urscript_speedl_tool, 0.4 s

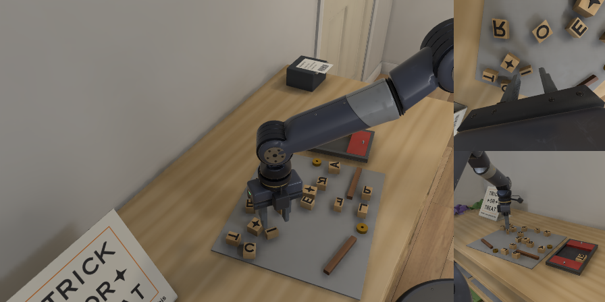R 59 691 591, 1 100 1, 96 -1 28, 42. Camera 1553, -5 63 77, 100 7 0

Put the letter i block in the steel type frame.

speedl(in_tool([-0.017, -0.021, 0.020, 0.01, -0.01, -0.13]), a=5)
rq_move(163)
